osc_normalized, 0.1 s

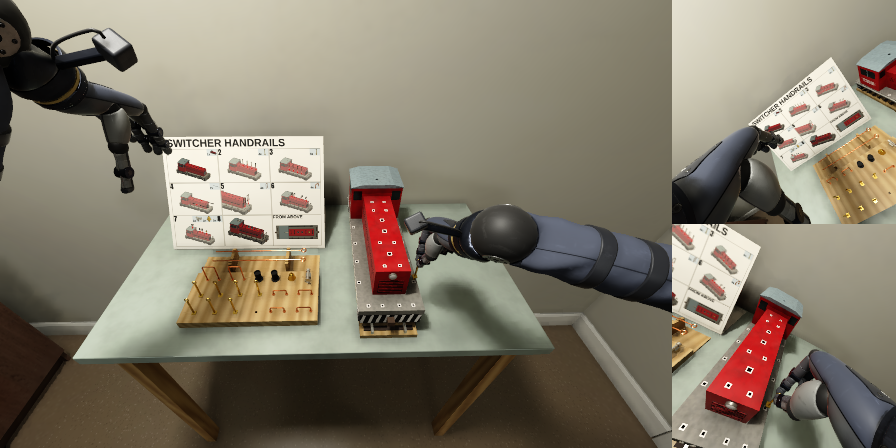R 512 -180 950, 8 16 -98, 99 -11 7, 0, tips 16 41 125, 17 54 126, 6 44 68, -10 41 61, -22 40 55. L 539 288 1153, 0 0 -100, -100 0 0, 96, tips 15 12 123, 21 -106 124, 4 -106 125, -13 -107 122, -28 -104 102. Base. Camera 135 -2 1372, 76 -2 -65, -2 -100 0

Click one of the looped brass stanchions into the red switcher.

[-0.001, -0.003, -0.008, 0.000, 0.000, 0.000, 1.00, 0.000, 0.000, 0.000, 0.000, 0.000, 0.000, 0.000, 0.000, 0.000, 0.000, 0.000, 0.000, 0.000, 0.000, 0.000, 0.000, 0.000, 0.000, 0.000, 0.000, 0.000, -1.00, 0.000, 0.000, 0.000, 0.000, 0.000, 0.000, 0.000, 0.000, 0.000, 0.000, 0.000, 0.000, 0.000, 0.000, 0.000, 0.000, 0.000, 0.000]
